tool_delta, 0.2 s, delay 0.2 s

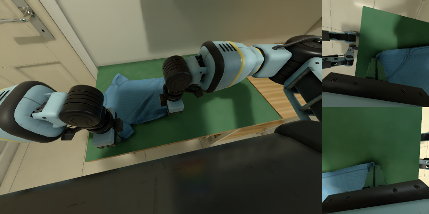R 41 409 227, 0 100 0, 20 0 -98, 3. L -164 406 113, 1 100 -5, -20 5 98, 3. Base. Camera 429, 0 85 52, 100 0 0

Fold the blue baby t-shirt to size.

R506516495500500500502 L503485497508500500502 B500500500
